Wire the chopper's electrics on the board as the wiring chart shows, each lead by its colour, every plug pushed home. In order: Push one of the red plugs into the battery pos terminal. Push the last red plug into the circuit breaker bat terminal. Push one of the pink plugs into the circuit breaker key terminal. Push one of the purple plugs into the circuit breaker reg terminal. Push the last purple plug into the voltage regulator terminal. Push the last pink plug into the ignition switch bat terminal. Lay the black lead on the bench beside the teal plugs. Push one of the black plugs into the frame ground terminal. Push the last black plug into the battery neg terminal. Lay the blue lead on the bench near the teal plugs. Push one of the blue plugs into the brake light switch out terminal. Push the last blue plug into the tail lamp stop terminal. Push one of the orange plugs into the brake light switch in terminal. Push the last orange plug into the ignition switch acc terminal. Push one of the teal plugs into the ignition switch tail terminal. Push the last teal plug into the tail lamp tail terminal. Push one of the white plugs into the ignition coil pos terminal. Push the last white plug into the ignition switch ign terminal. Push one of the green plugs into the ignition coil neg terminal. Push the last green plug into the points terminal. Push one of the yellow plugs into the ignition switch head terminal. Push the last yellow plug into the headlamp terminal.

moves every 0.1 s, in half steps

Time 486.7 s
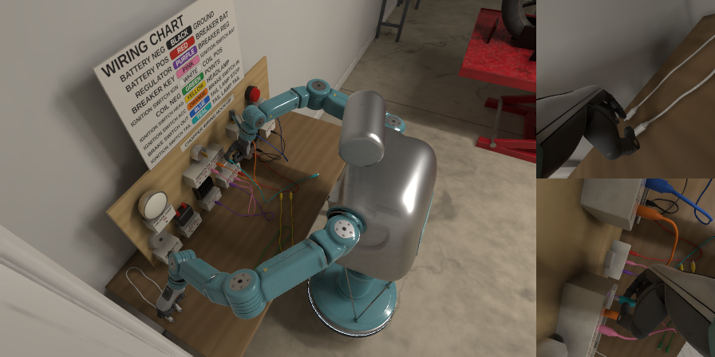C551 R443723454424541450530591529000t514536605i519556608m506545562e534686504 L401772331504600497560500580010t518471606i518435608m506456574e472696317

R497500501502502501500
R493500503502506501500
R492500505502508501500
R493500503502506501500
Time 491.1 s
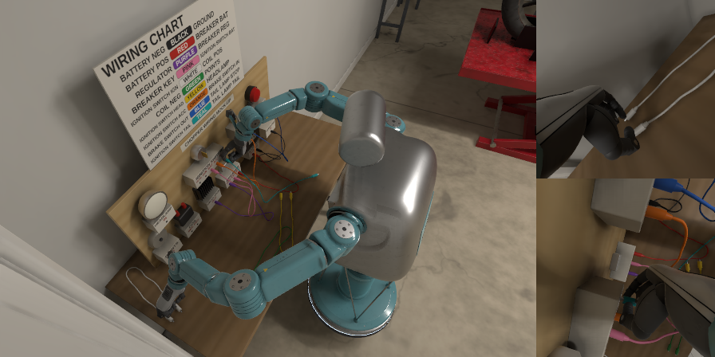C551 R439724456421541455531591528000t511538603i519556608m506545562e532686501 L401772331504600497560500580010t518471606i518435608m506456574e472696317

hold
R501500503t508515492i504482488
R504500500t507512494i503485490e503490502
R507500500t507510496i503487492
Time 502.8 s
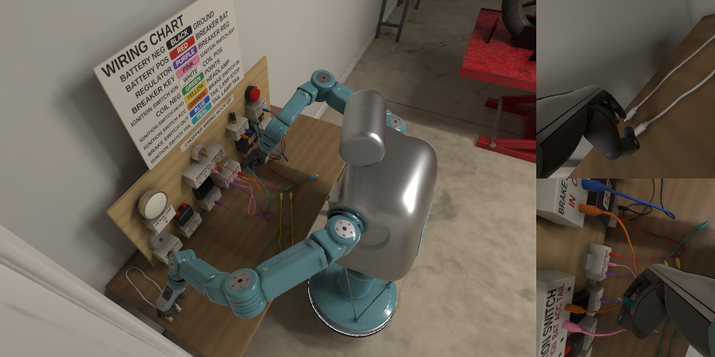C551 R462725446416543466530588537000t513536605i518557609m507545562e538677506 L401772331504600497560500580010t518471606i518435608m506456574e472696317

R534508483510508504500t502509496i502490494m500500501
R518504490t503506498i501493496
Rt504504499i501495497
hold
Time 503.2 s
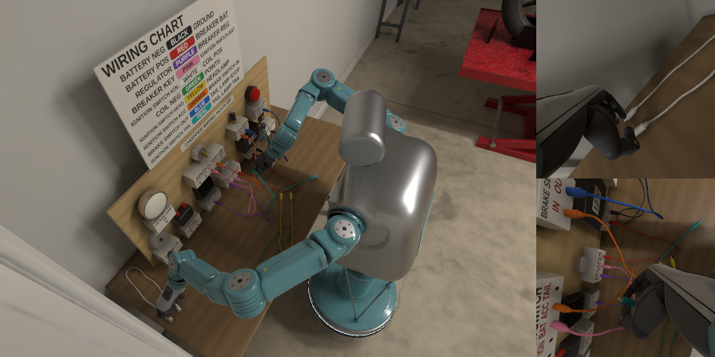C551 R466726444415543471530587540000t513536605i519557609m506545563e537675504 L401772331504600497560500580010t518471606i518435608m506456574e472696317

hold
R500500500
hold
hold
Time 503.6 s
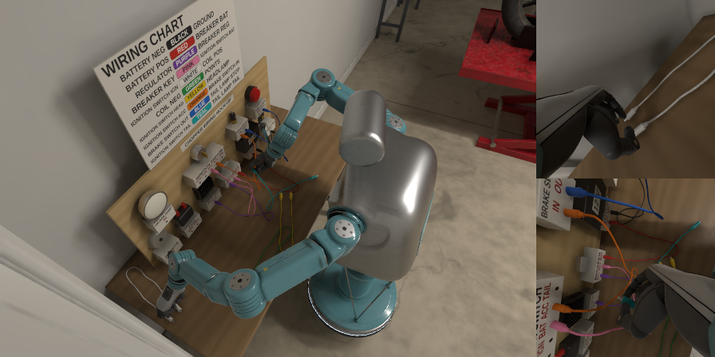C551 R466726444415543470530587539001t515535605i519557609m506545563e537675504 L401772331504600497560500580010t518471606i518435608m506456574e472696317

R509506501502504497500
R522512502505508492500
R537516502509514489500
R547518504510518487500e494482482
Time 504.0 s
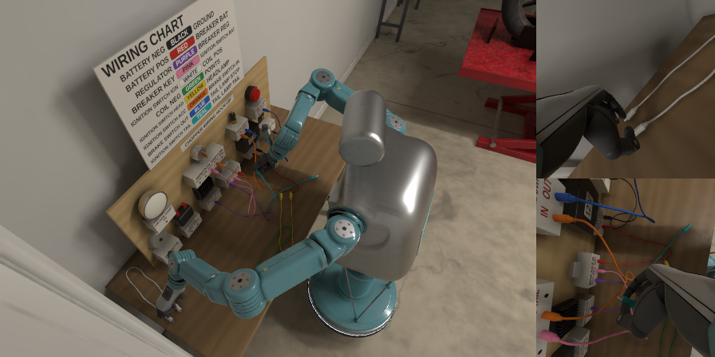C551 R471728444415548477536584541001t515535605i519557609m506545563e537674503 L401772331504600497560500580010t518471606i518435608m506456574e472696317

R557524503512520484500
R564528502512522481500
R565532498513524480500
R561530496514526481500t502506498i501493497
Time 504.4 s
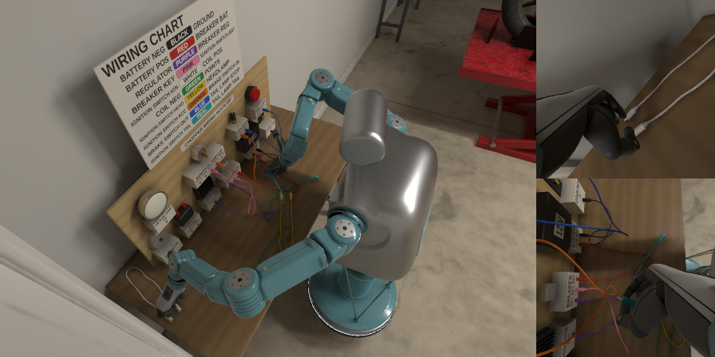C551 R484734445420559495553575540001t515535605i519557609m506545563e535672498 L401772331504600497560500580010t518471606i518435608m506456574e472695317

R558530498514526481500t501507497i501492496
R555530499513524480500i501491495
R552530499513524480500t501509496
R550530498513524480500t502507497
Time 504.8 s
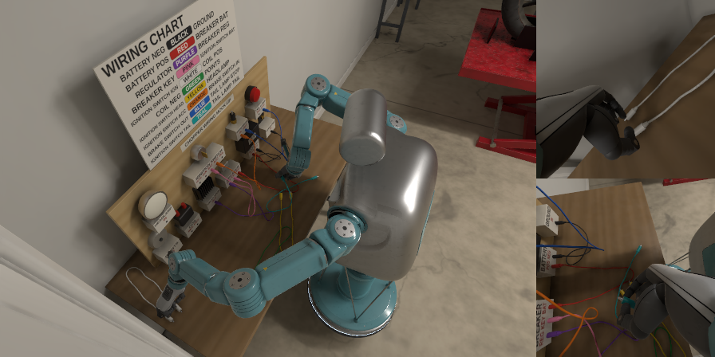C551 R496741446430569515569562536000t514536605i518557609m506545563e530673490 L401772331504600497560500580010t518471606i518435608m506456574e472695317

R548528499513524482500i501493496e477538476
R545526500513524482500t503504499i501494497e477552484
R541526502513524480500e479556485
R540524504513524480500e484556488
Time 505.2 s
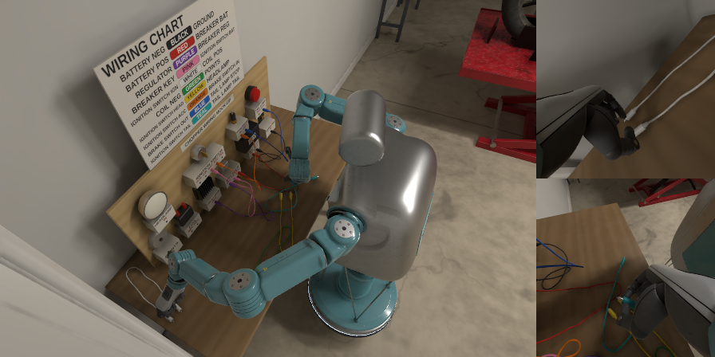C551 R505746446442575531581551529001t514535605i518557609m506545563e526682486 L401772331504600497560500580010t518471606i518435608m506456574e472696317

R537526504512524481500e488560493
R534524507509526482500
R532524508504528482500e497546508
R531522510499528483500
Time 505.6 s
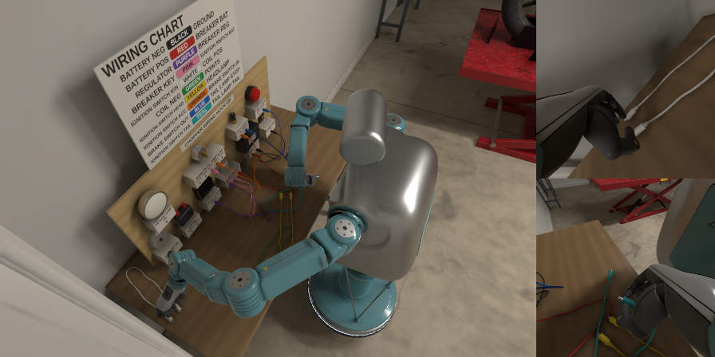C551 R514752448460579546591537516001t515535606i518557609m506545563e524692486 L401772331504600497560500580010t518471606i518435608m506456574e472695317

R531522510498528485500
R531520510498528485500
R530518509497528482500e506512518
R527516510497528482500e507500516
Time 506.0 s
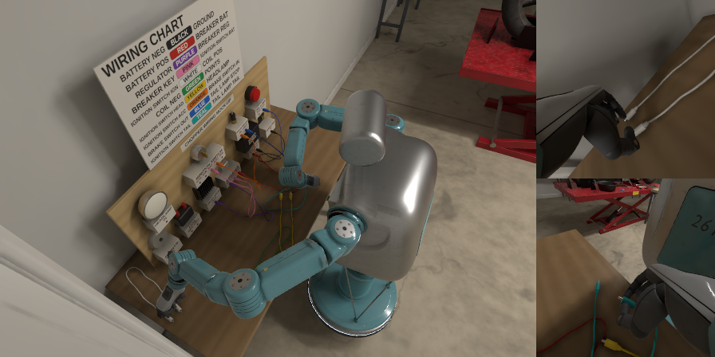C551 R522757451483584551597524494001t515535606i518557609m506545563e525698490 L401772331504600497560500580010t518471606i518435608m506456574e472696317

R524518510499530483500
R522522509498530485500
R519526507496528483500
R513528506497528482500
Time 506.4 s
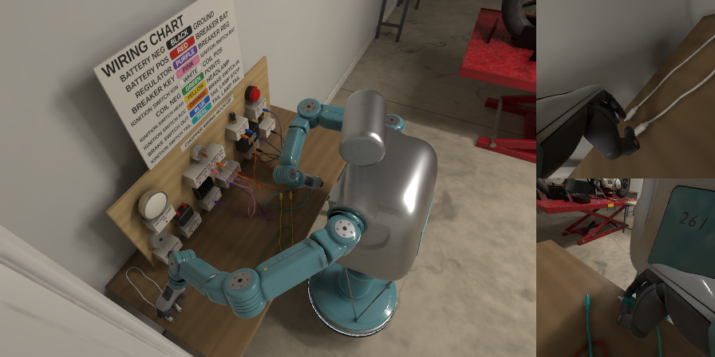C551 R528761453504586551596512473001t515535606i518557609m506545563e527701494 L401772331504600497560500580010t518471606i518435608m506456574e472696317

R508532503499528483500
R506536501498526485500
R504546500497518489500
R502554501499510494500
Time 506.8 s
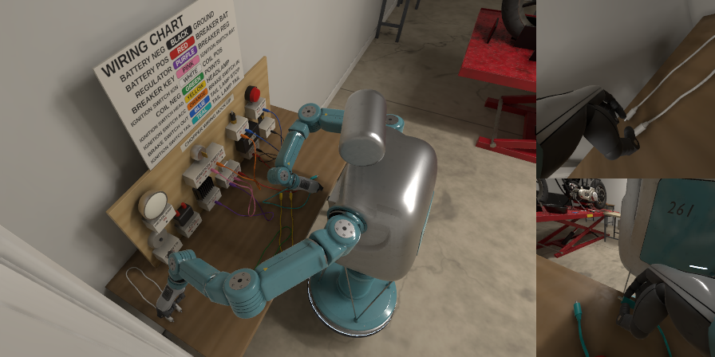C551 R530769453523585548590500456001t515535606i518557609m506545563e529709495 L401772331504600497560500580010t518471606i518435608m506456574e472695317

R499550502
R499538502
R499522502
hold
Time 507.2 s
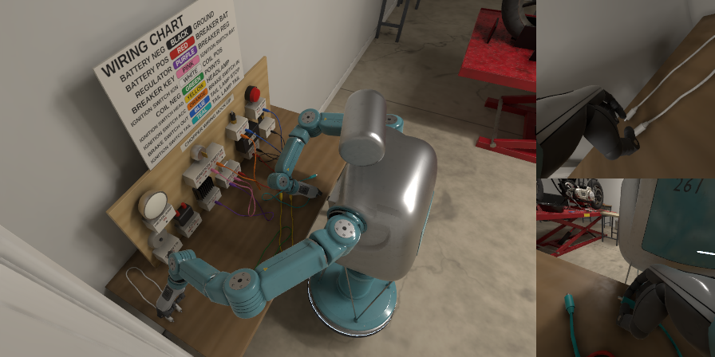C551 R530777453524585547589500454001t515535606i518557609m506545563e529714494 L401772331504600497560500580010t518471606i518435608m506456574e472696317

hold
hold
hold
hold
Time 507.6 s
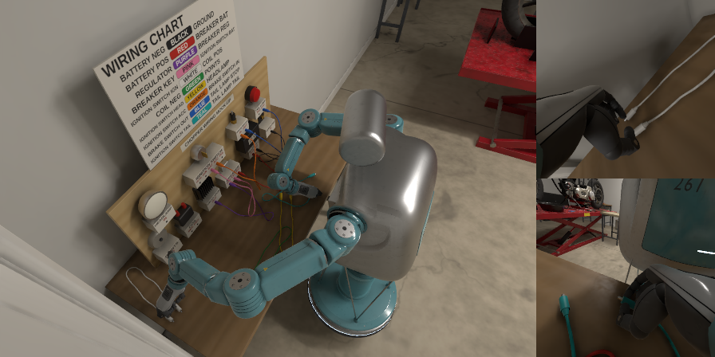C551 R530778453524585547589500455001t515535606i518557609m506545563e529714494 L401772331504600497560500580010t518471606i518435608m506456574e472695317

hold
R500508500
R500516500
R500518500t502504498i501495497
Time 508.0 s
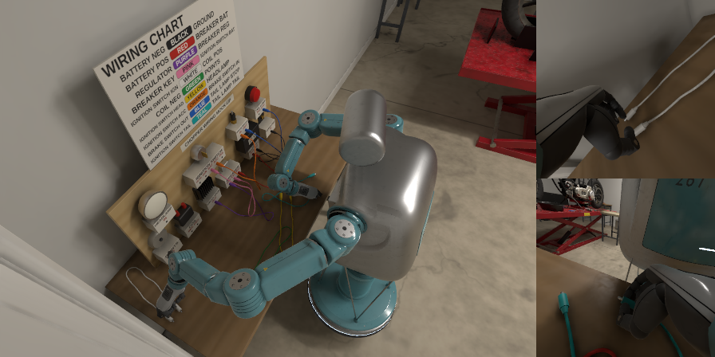C551 R530780453524585547589500455001t515535606i518557609m506545563e529715494 L401772331504600497560500580010t518471606i518435608m506456574e472696317

R500518500m500500501
hold
Rm500500501
Rt501505498
Ri501494497
Ri501495497
Rt500501499i500498499
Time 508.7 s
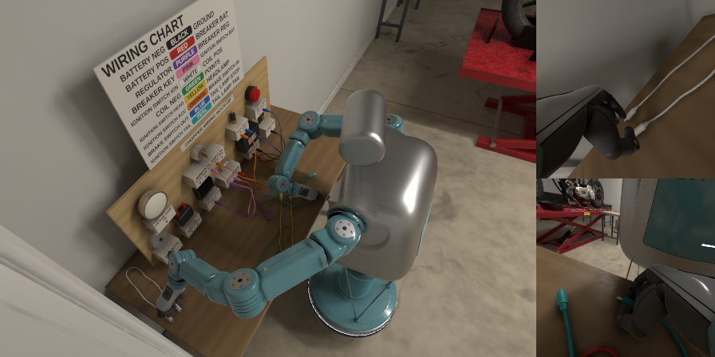C551 R530781453524585547589500455001t515535605i518557609m506545564e530716493 L401772331504600497560500580010t518471606i518435608m506456574e472696317

Rt500499500i500501500
Rt500498500i500501500
R500502500t500497500i500502500
Rt500497501i500503500
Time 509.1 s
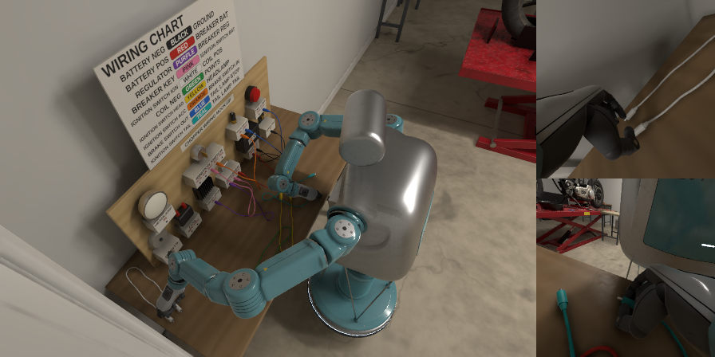C551 R530781453524585547589500455004t515533605i518558608m506545564e530716493 L401772331504600497560500580010t518471606i518435608m506456574e472696317

Rt500494502i499508500m500500501
Rt501493503i499509500m500499505
Rt502493502i499507499m500499507
Rt501494501i499503499m500499507
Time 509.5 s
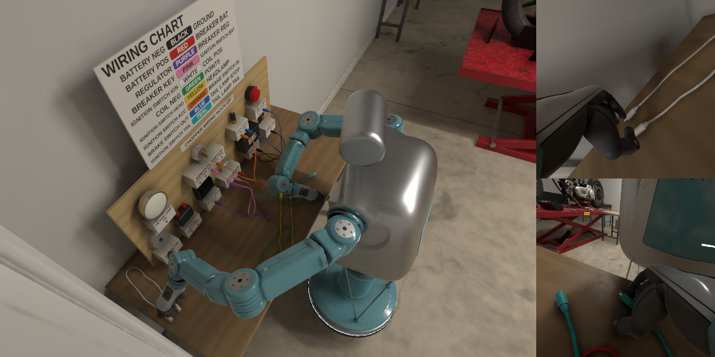C551 R530781453524585547589500455014t517527607i517568608m506544570e529716493 L401772331504600497560500580010t518471606i518435608m506456574e472695317

Rt501499500i500499499m500500506
Rt500503499i501496499m500500503
Rt500507498i501494498m500500498
Rt500508498i501493498
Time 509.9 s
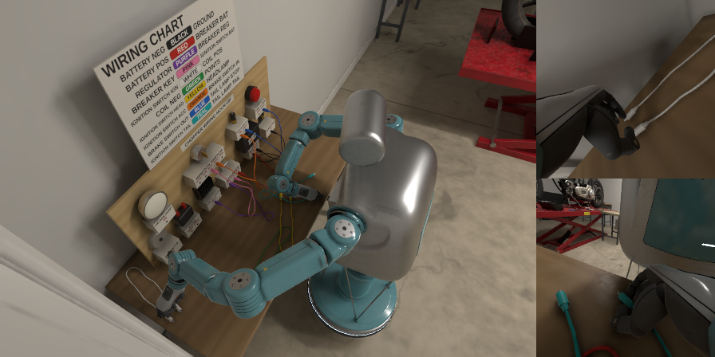C551 R530782453524585547589500455008t518530605i518563606m507543572e529716493 L401772331504600497560500580010t518471606i518435608m506456574e472696317

Rt500506498m500500497
Rt499497502i499503502m500500502
Rt500495502
Rt500495502i499504502
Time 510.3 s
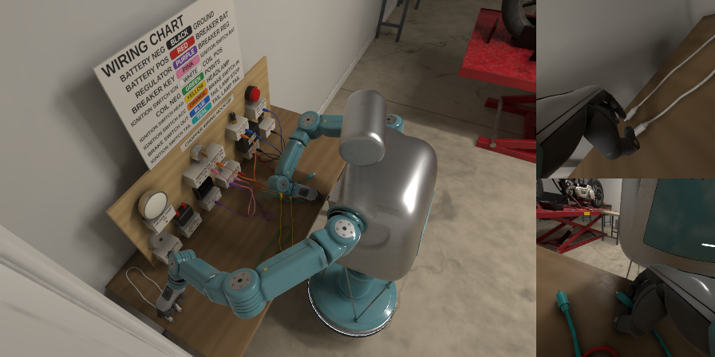C551 R530781453524585547589500455008t518530606i518564607m507543573e530716493 L401772331504600497560500580010t518471606i518435608m506456574e472695317

Rm500500502
hold
Rt500498500i500501500
R500502500500508500500
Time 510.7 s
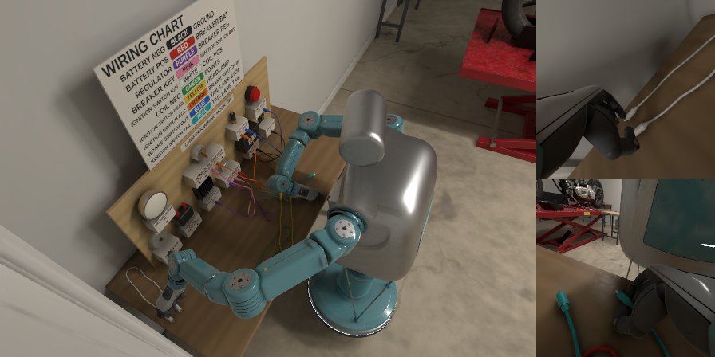C551 R530781453524585547589500454011t518528606i518565608m507543574e529716493 L401772331504600497560500580010t518471606i518435608m506456574e472695317

R503502499500518500500i500501500
R504502500500524500500
R503504502500524500500t499500500
R502504501500518500500
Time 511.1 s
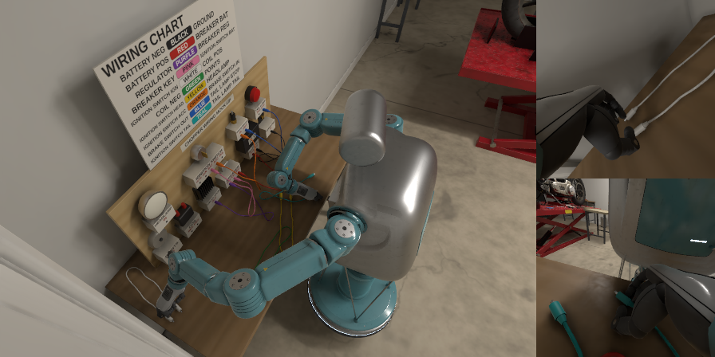C551 R531781453531585543580500440011t518528606i518565607m507543574e531716497 L401772331504600497560500580010t518471606i518435608m506456574e472695317

R502504501
Rt499501501
hold
Rt500501501i500500501
Rt500505500i500496500
Ri500495500
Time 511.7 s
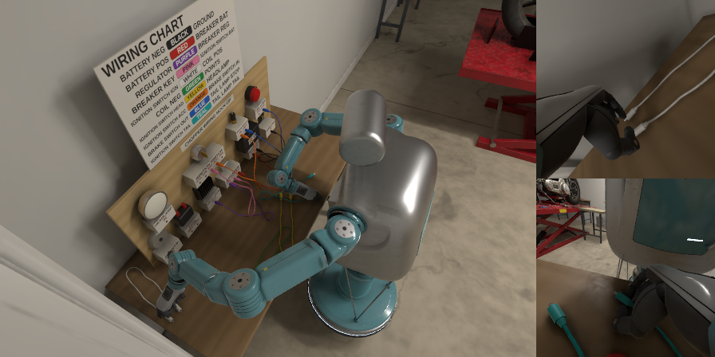C551 R531781453532585542579500439010t518529606i518564608m507543574e532716498 L401772331504600497560500580010t518471606i518435608m506456574e472696317

Ri500495500
Ri501495500
Rt500502500i501496500
Rt500501500i500501500
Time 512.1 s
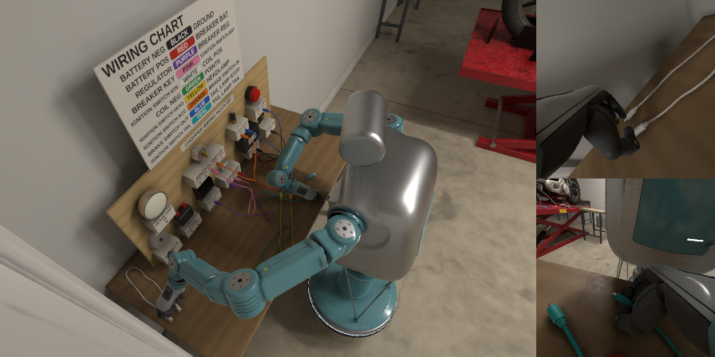C551 R531782453532585542579500439003t518533606i519559608m507543574e532716498 L401772331504600497560500580010t518471606i518435608m506456574e472696317

Rt500500499i500499499m500500499
Rt500502498i500496498m500500497
Rt500504498i501494498
Rm500500497
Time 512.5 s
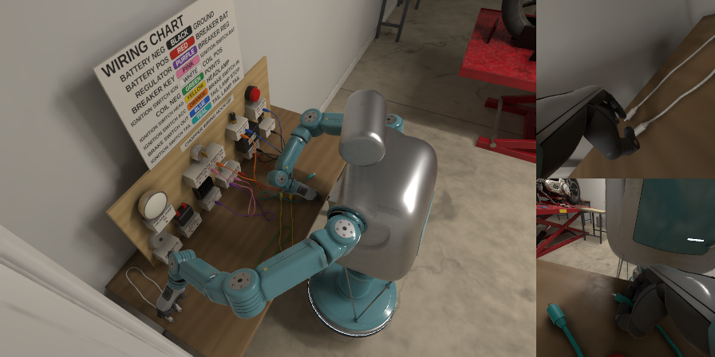C551 R531782453532585542579500439002t518534605i519558607m507543572e532716498 L401772331504600497560500580010t518471606i518435608m506456574e472696317

Rt500506498i501494498m500500497
Ri501494498m500500497
Rm500500497
R499492502i501493497m500500497
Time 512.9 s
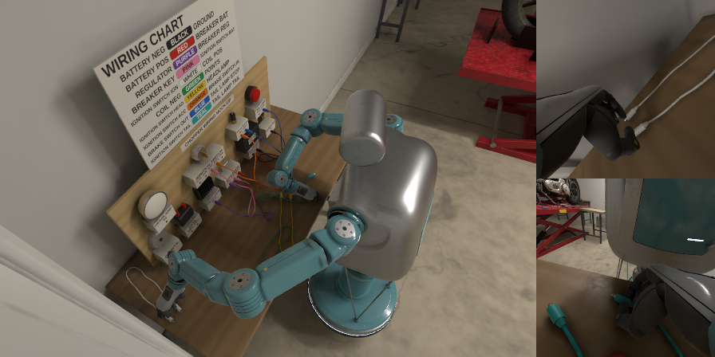C551 R531782453532585542579500439001t518535605i519557607m507543568e532716498 L401772331504600497560500580010t518471606i518435608m506456574e472695317

R498476503m500500497
R499464502502494504500t501504499i501495498m500500497
R500460500502486508500t501502500i500497499m500500497
R498460499504478512500m500501498
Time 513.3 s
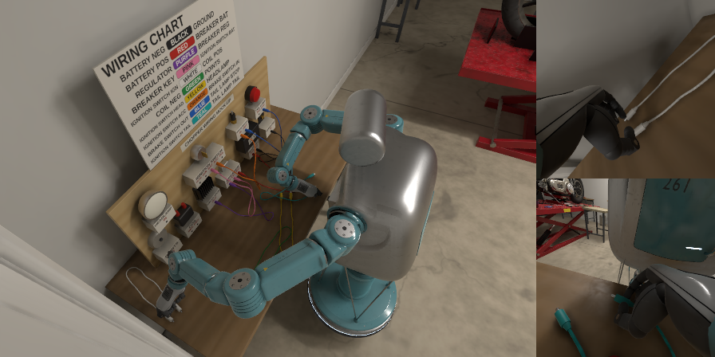C551 R531775453528585544582503443001t518534606i519557608m507543564e531712499 L401772331504600497560500580010t518471606i518435608m506456574e472695317

R494460501505474515500m500501500
R489466503507472516500
R486472503507470516500
R482476503507470516500m500500501
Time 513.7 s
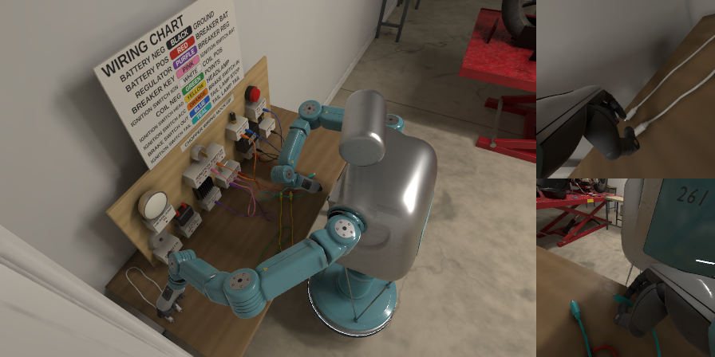C551 R528768454508585551591515461002t518534606i518557608m507544564e529704496 L401772331504600497560500580010t518471606i518435608m506456574e472695317

R479478503506470518500
R477480502506472518500
R477480502507472516500
R475480503507470516500
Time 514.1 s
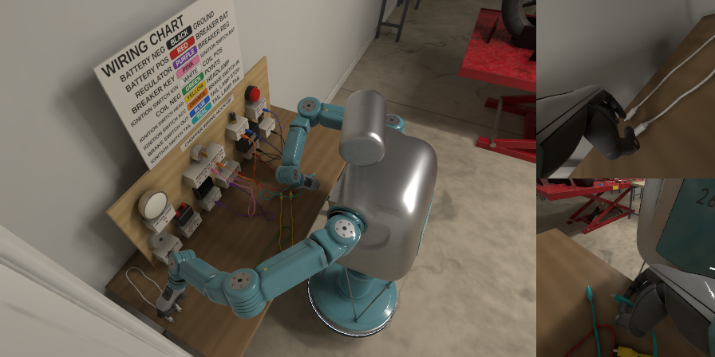C551 R522763455486583554594528481002t518534606i518557608m507544565e527698493 L401772331504600497560500580010t518471606i518435608m506456574e472695317

R475478503506470518500
R475474503503472518500
R472470504501472517500
R469468500498472518500
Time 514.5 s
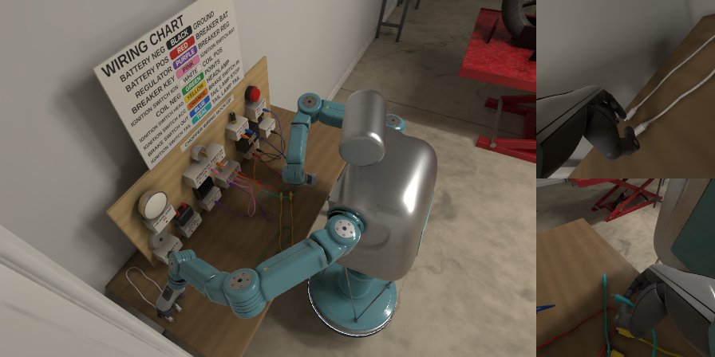C551 R517759455467579552592539500002t518534606i518557608m507544565e527692492 L401772331504600497560500580010t518471606i518435608m506456574e472695317

R466466493494472517500
R461460487492472516500
R455456481492472516500
R450454478491472518500
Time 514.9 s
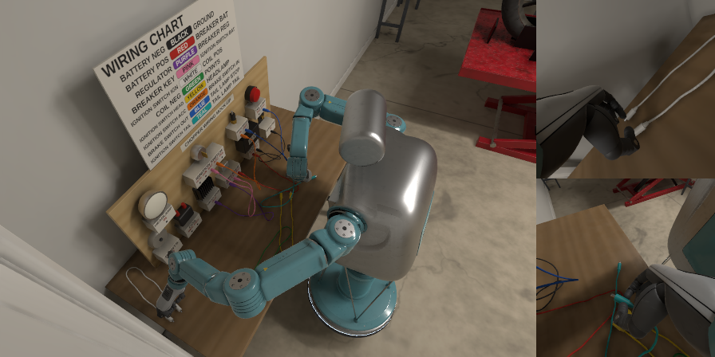C551 R507749453445575538584552518002t518534606i518557608m507544565e528685492 L401772331504600497560500580010t518471606i518435608m506456574e472695317

R447454479491472518500
R445454478491472518500
R441452473491470518500
R440454472492470516500
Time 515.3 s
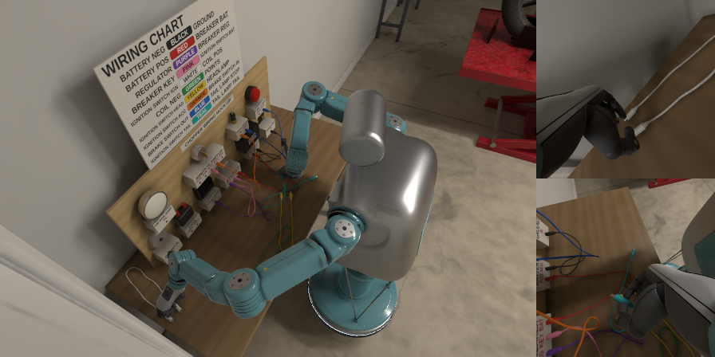C551 R494739447430569520571563531002t518534606i518557608m507544565e529680492 L401772331504600497560500580010t518471606i518435608m506456574e472696317

R440456475492472516500
R440458479491472518500
R438460485491472518500t501503498
R439466492491472518500t501504498i501496498m500500499
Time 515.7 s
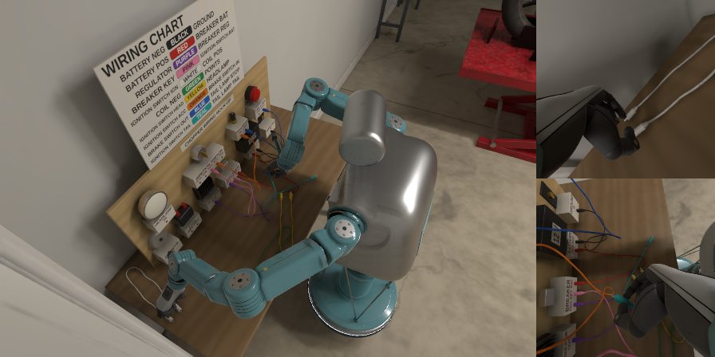C551 R481730441420560500555573540002t518534606i518557608m507544565e530677493 L401772331504600497560500580010t518471606i518435608m506456574e472695317

R441474501489472517500t501505498
R439482511490470515500t501505498i501495497m500501498
R436486519492470514500t501506497
R430488529491470511500i501494496e519516538
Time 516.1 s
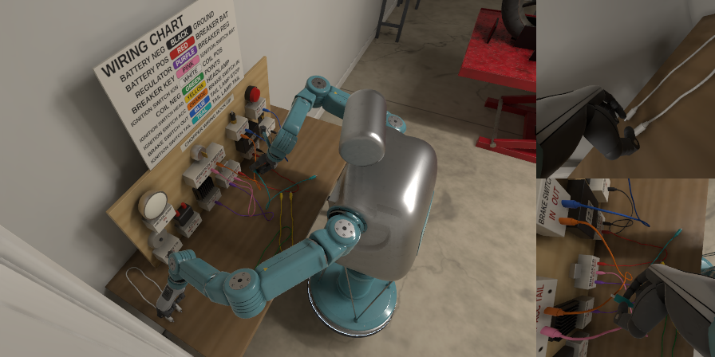C551 R467725442416551479538581545001t518534606i519557608m507545563e533679499 L401772331504600497560500580010t518471606i518435608m506456574e472696317

R424490542490468505500
R427496546493474503500t501507498i501493497
R434502541494482501500
R447504528497488501500
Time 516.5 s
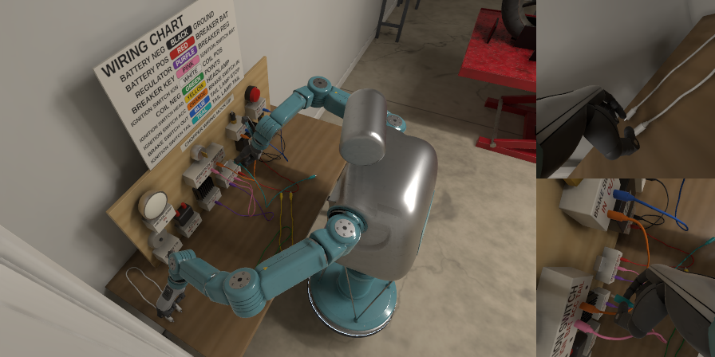C551 R452724450421547461527584546001t518535606i518557608m507545563e535683504 L401772331504600497560500580010t518471606i518435608m506456574e472695317

R463502522
R478500512t501506497
Rt501504498i501495497
Rt501502499i501497498
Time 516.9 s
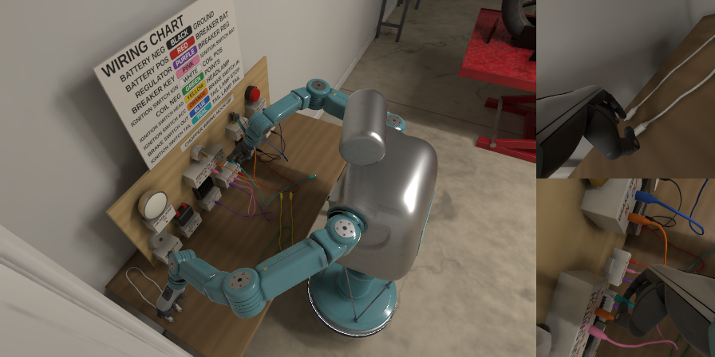C551 R447724453422547459526585547001t518535606i518557608m507545563e534685503 L401772331504600497560500580010t518471606i518435608m506456574e472695317

Rm500499501
Rm500499502
R496498502498500499500t501504498i501496498m500500501
R492496505496496495500
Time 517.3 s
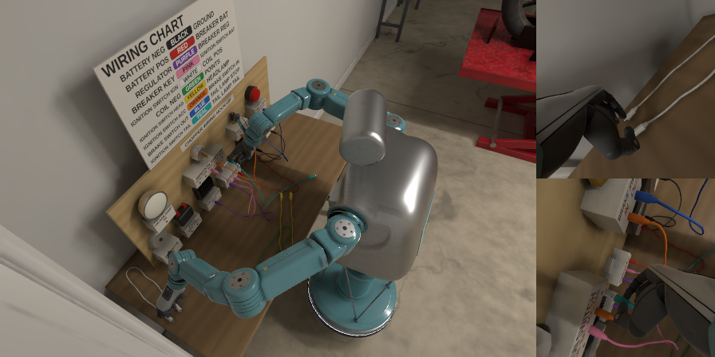C551 R447724453422547459526585546001t518534606i519557608m507544564e534685503 L401772331504600497560500580010t518471606i518435608m506456574e472695317

R491496506495494492500t500505498i500495498m500500499
R491496506497494493500m500500499
R491496506497494493500t501505498
R490494505495494492500
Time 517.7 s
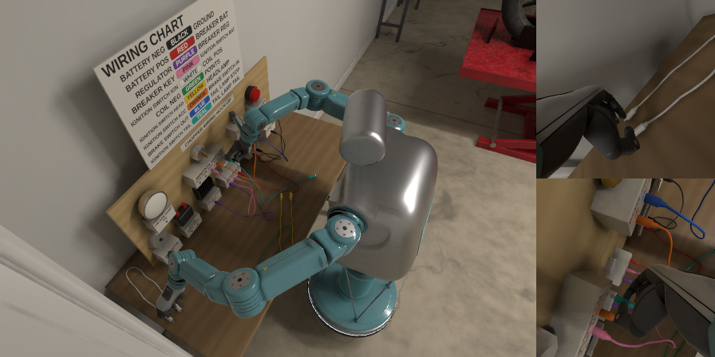C551 R445723454426549454528585545001t518534606i518556608m507545563e533685502 L401772331504600497560500580010t518471606i518435608m506456574e472695317

R490496505
R490500505
R491500506
R491500504
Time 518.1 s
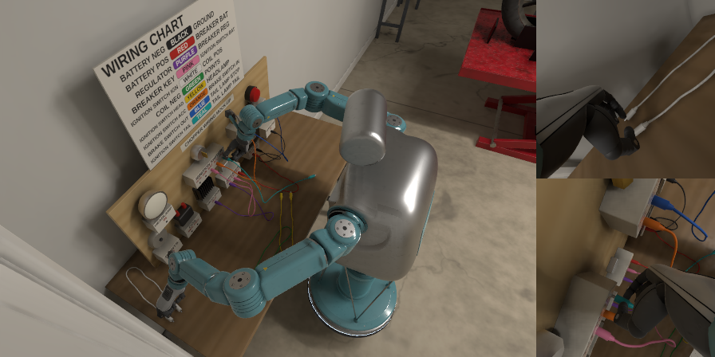C551 R443723455428550452530585544001t518534606i518557608m507545563e532686500 L401772331504600497560500580010t518471606i518435608m506456574e472695317

Ri501494497
Rt501506497i501493496
R496500502t501507497
Rt502508496i502492495
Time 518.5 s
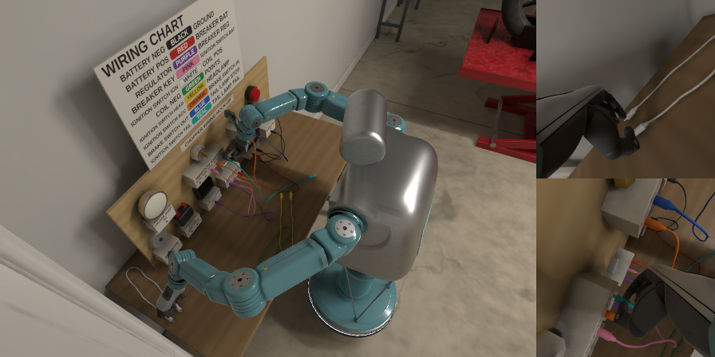C551 R443723455428550452530585544001t518535606i518557608m507545563e532686500 L401772331504600497560500580010t518471606i518435608m506456574e472695317

Rt502510496i502490494
R493500503t502516492i503485490
R491500506t503520488i504481486
R489500507t503520488
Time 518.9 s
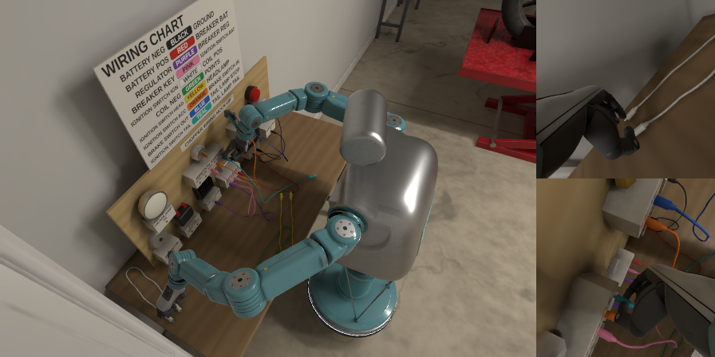C551 R442723456428550452530585544001t518535606i519557608m507545563e532686500 L401772331504600497560500580010t518471606i518435608m506456574e472695317

R486500508i504480486
R486500508
R486498508
R486498508
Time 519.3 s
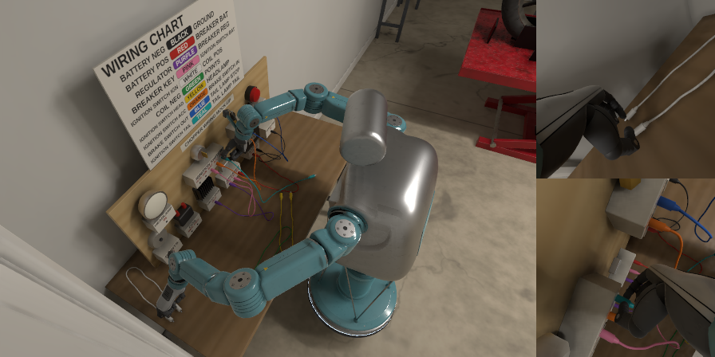C551 R441723456428550452530585544000t517536606i519557608m507545563e531686499 L401772331504600497560500580010t518471606i518435608m506456574e472695317

R485500509
R485500509
hold
hold
